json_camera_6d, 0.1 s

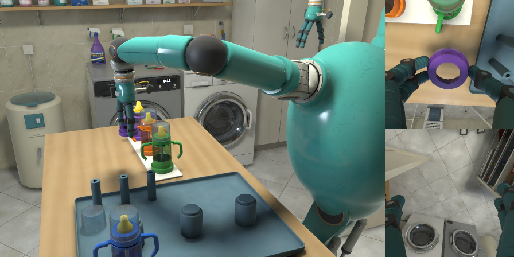R 500 -363 1553, 0 93 38, -79 23 -57, 126, tips 0 -75 146, 12 74 147, -12 74 147. L -194 1 1106, 0 93 36, 36 34 -87, 52, tips 0 33 145, 12 -36 146, -12 -35 146. Base. Camera 580, 0 -93 -37
{"right": {"position": [0.500, -0.363, 1.553], "rotation": [0.618, 0.296, -0.729, -0.786, 0.231, -0.573], "gripper": 0.126, "thumb": [0.000, -0.075, 0.146], "index": [0.012, 0.074, 0.147], "middle": [-0.012, 0.074, 0.147]}, "left": {"position": [-0.194, 0.001, 1.106], "rotation": [0.934, -0.133, 0.333, 0.358, 0.337, -0.871], "gripper": 0.052, "thumb": [0.000, 0.033, 0.145], "index": [0.012, -0.036, 0.146], "middle": [-0.012, -0.035, 0.146]}, "base": [0.000, 0.000, 0.000]}

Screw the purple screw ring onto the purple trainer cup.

{"right": {"position": [0.500, -0.363, 1.553], "rotation": [0.618, 0.295, -0.729, -0.786, 0.231, -0.573], "gripper": 0.126, "thumb": [0.000, -0.075, 0.146], "index": [0.012, 0.074, 0.147], "middle": [-0.012, 0.074, 0.147]}, "left": {"position": [-0.204, -0.028, 1.147], "rotation": [0.948, -0.119, 0.294, 0.317, 0.342, -0.885], "gripper": 0.037, "thumb": [0.000, 0.012, 0.139], "index": [0.012, -0.014, 0.141], "middle": [-0.012, -0.020, 0.143]}, "base": [0.000, 0.000, 0.000]}
